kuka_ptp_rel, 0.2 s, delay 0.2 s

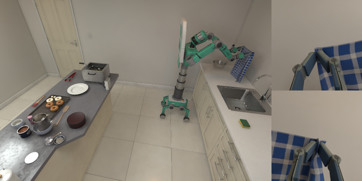R joints 134 -13 10 84 -164 -67 168, 763 -131 459, 91 0 42, 0 -100 0, 5. L joints 133 -11 16 82 -164 -68 162, 763 107 459, 91 0 42, 0 -100 0, 4. Torso joints 400. Base. Camera -382 -2172 1107, -15 80 -58, 98 19 1

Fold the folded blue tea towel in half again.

R: GRIP(0.0)
L: GRIP(6.0)
